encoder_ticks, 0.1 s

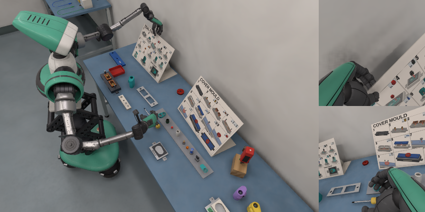R joints -7 64 14 100 120 -57 2, 461 -319 155, -8 82 -57, 100 9 0, 45, tips 15 17 124, 21 76 126, 4 77 125, -13 78 122, -27 79 109. L joints 86 24 -24 42 37 -87 4, 698 330 270, -12 -13 -98, -99 -6 13, 12, tips 15 -35 124, 21 -63 125, 5 -59 125, -13 -57 120, -28 -57 109. Torso joints 254. Base. Camera 306 -1128 1237, 18 61 -77, 96 -27 1
1972,2777,2202,3182,3410,1403,2065,45,15,17,124,21,76,126,4,77,125,-13,78,122,-27,79,109,3021,2322,1775,2529,2473,1055,2091,12,15,-35,124,21,-63,125,5,-59,125,-13,-57,120,-28,-57,109,254,0,0,2048

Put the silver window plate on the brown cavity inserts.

1971,2777,2202,3183,3409,1404,2066,45,15,16,124,21,76,126,4,77,125,-13,77,122,-28,80,109,3031,2337,1784,2599,2476,985,2119,45,15,-16,124,21,-83,124,4,-78,125,-13,-77,121,-28,-78,109,254,0,0,2048
